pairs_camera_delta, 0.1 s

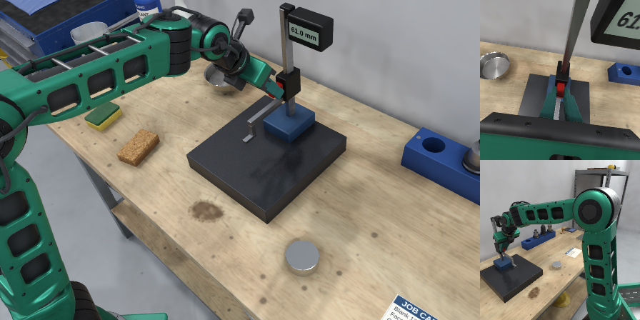R 78 -161 993, 51 21 83, 70 46 -55, 18. Camera 823, -13 -67 -73

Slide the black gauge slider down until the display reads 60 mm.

position x=+0 y=-1 z=+0 grip=+18
